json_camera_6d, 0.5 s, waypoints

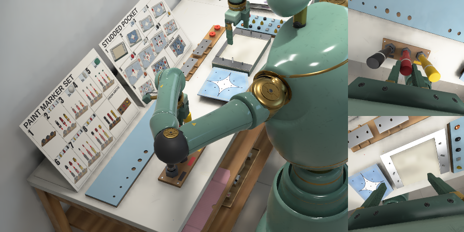R 251 -323 2073, 11 71 69, 58 -62 53, 110. L 11 47 1725, 11 72 69, 44 -66 62, 28. Base. Camera 1379, -11 -71 -69
{"right": {"position": [0.251, -0.323, 2.073], "rotation": [-0.808, -0.341, 0.481, 0.578, -0.616, 0.534], "gripper": 0.110}, "left": {"position": [0.011, 0.047, 1.725], "rotation": [-0.893, -0.232, 0.385, 0.436, -0.657, 0.615], "gripper": 0.028}, "base": [0.000, 0.000, 0.000]}

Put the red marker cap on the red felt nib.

{"right": {"position": [0.251, -0.323, 2.073], "rotation": [-0.808, -0.341, 0.481, 0.578, -0.616, 0.534], "gripper": 0.110}, "left": {"position": [0.011, 0.047, 1.726], "rotation": [-0.893, -0.232, 0.385, 0.436, -0.657, 0.615], "gripper": 0.060}, "base": [0.000, 0.000, 0.000]}
